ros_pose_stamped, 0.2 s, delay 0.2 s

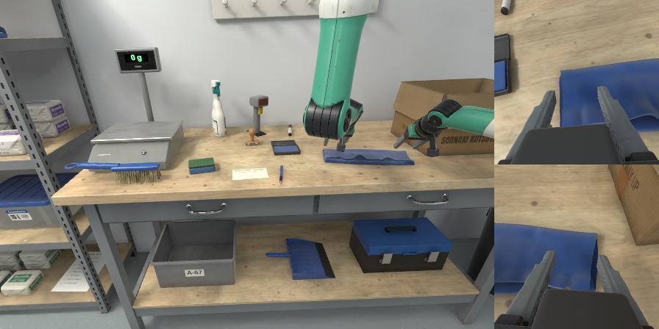R 326 -101 971, 72 3 -69, 3 -100 -1, 52. L 320 151 972, 70 3 -71, 4 -100 0, 52. Base. Camera -640 283 1355, 87 19 -45, 20 -98 -4
right_pose: {position: {x: 0.3255, y: -0.1006, z: 0.9709}, orientation: {x: -0.920, y: -0.011, z: -0.393, w: 0.009}}
right_gripper: {position: 0.0521}
left_pose: {position: {x: 0.3202, y: 0.1507, z: 0.9720}, orientation: {x: -0.924, y: -0.020, z: -0.381, w: 0.007}}
left_gripper: {position: 0.0521}
base: {forward: 0.0000, left: 0.0000, turn_left: 0.000}

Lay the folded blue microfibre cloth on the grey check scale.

right_pose: {position: {x: 0.3358, y: -0.1006, z: 0.9753}, orientation: {x: -0.924, y: -0.012, z: -0.382, w: 0.007}}
left_pose: {position: {x: 0.3277, y: 0.1490, z: 0.9766}, orientation: {x: -0.931, y: -0.018, z: -0.364, w: 0.007}}
base: {forward: -0.0001, left: 0.0002, turn_left: 0.000}
